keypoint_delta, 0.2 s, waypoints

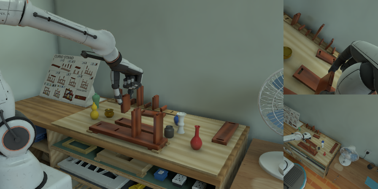R -70 313 1043, 5 100 7, 54 -9 84, 31, tips 21 31 176, 22 102 178, 9 64 89, -14 60 80, -31 60 72. Base. Camera 475, 0 28 96, 100 0 0

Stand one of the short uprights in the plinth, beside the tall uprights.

R479506467505499510489502485t503533491i503469491m500500500r500500500l501500500 B500500500
